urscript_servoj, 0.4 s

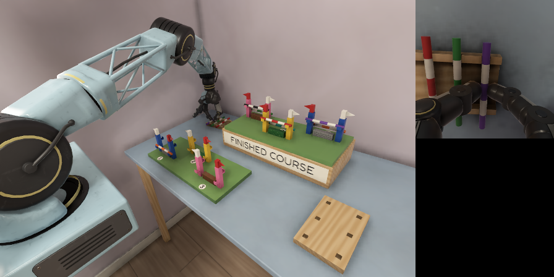R joints -17 74 23 48 -25 62 -61, 874 401 30, 0 0 -100, -13 99 0, 5, tips 0 -16 175, 30 119 162, 0 12 177, -30 122 159. Torso joints 500. Base. Camera 114 -432 544, 56 66 -50, 72 -69 -12
servoj([-0.3027, 1.2864, 0.3978, 0.8437, -0.4325, 1.0763, -1.0676])
rq_move(246)
set_thumb([0.000, -0.016, 0.175])
set_index([0.030, 0.119, 0.162])
set_middle([0.000, 0.012, 0.177])
set_ring([-0.030, 0.122, 0.159])
set_torso([0.500])
set_base([0.000, 0.000, 0.0000])

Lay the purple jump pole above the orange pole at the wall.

servoj([-0.3027, 1.2842, 0.3980, 0.8443, -0.4321, 1.0774, -1.0675])
rq_move(255)
set_thumb([0.000, 0.000, 0.169])
set_index([0.030, 0.110, 0.168])
set_middle([0.000, -0.010, 0.167])
set_ring([-0.030, 0.110, 0.169])
set_base([0.000, 0.000, -0.0001])
